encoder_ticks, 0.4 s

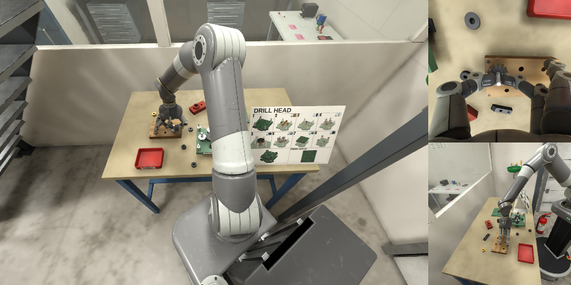R joints 31 41 29 100 -35 50 -61, 624 -66 62, 3 7 -100, 56 83 7, 6, tips 0 -18 157, 30 95 176, 0 11 160, -30 95 176. Torso joints 817. Base. Head -36 55. Camera -1 114 795, 46 -34 -82, -59 -81 0
2396,2520,2376,3188,1652,2614,1352,6,0,-18,157,30,95,176,0,11,160,-30,95,176,817,0,0,2048,1638,2674

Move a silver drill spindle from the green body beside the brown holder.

2402,2532,2385,3189,1635,2607,1367,0,0,-10,153,30,95,176,0,-3,152,-30,95,176,816,0,0,2048,1638,2674
